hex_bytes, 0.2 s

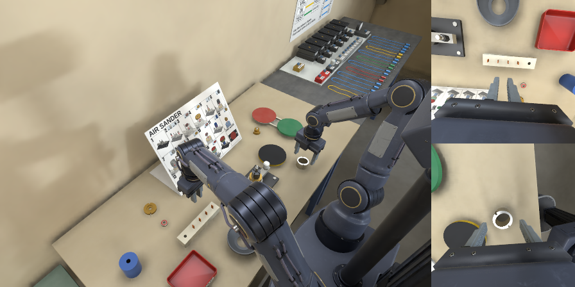R 372 907 800, 0 100 0, 66 0 -75, 72. L -72 818 542, 0 100 0, -64 0 -77, 17. Base. Camera 969, -1 72 70, 100 1 0

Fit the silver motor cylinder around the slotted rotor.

8167F8862800800800580800800800800800800D83800800800
